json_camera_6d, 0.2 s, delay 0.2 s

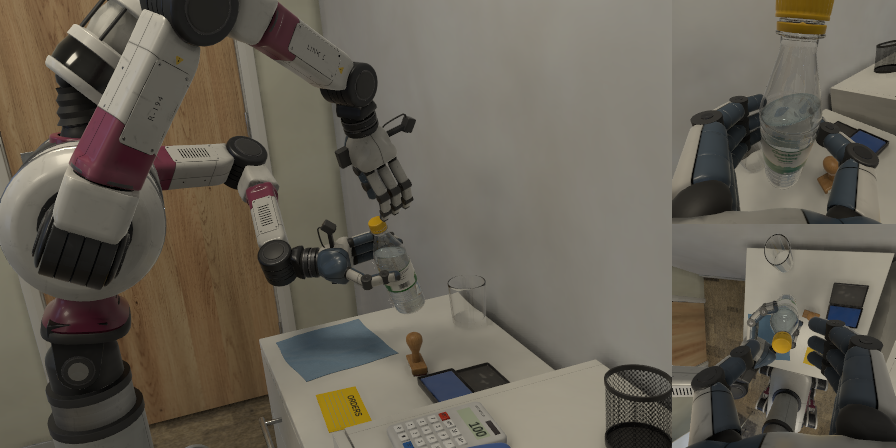R 84 -45 1245, 27 78 57, 48 40 -78, 55, tips 0 -37 145, 23 36 147, 0 36 146, -23 36 147. L 111 71 1325, 97 -3 -24, -17 63 -76, 51, tips 0 40 145, 23 -28 145, 0 -29 146, -23 -30 146. Camera 668, -12 -95 -29
{"right": {"position": [0.084, -0.045, 1.245], "rotation": [0.831, -0.488, 0.266, 0.483, 0.398, -0.780], "gripper": 0.055, "thumb": [0.000, -0.037, 0.145], "index": [0.023, 0.036, 0.147], "middle": [0.000, 0.036, 0.146], "ring": [-0.023, 0.036, 0.147]}, "left": {"position": [0.111, 0.071, 1.325], "rotation": [-0.174, -0.776, -0.606, -0.168, 0.630, -0.758], "gripper": 0.051, "thumb": [0.000, 0.040, 0.145], "index": [0.023, -0.028, 0.145], "middle": [0.000, -0.029, 0.146], "ring": [-0.023, -0.030, 0.146]}}

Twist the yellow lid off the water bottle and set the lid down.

{"right": {"position": [0.078, -0.014, 1.265], "rotation": [0.871, -0.477, 0.119, 0.350, 0.431, -0.832], "gripper": 0.044, "thumb": [0.000, -0.035, 0.145], "index": [0.023, 0.033, 0.147], "middle": [0.000, 0.033, 0.147], "ring": [-0.023, 0.033, 0.147]}, "left": {"position": [0.111, 0.070, 1.325], "rotation": [-0.175, -0.775, -0.607, -0.167, 0.631, -0.758], "gripper": 0.037, "thumb": [0.000, 0.010, 0.138], "index": [0.023, -0.012, 0.140], "middle": [0.000, -0.013, 0.142], "ring": [-0.023, -0.014, 0.142]}}
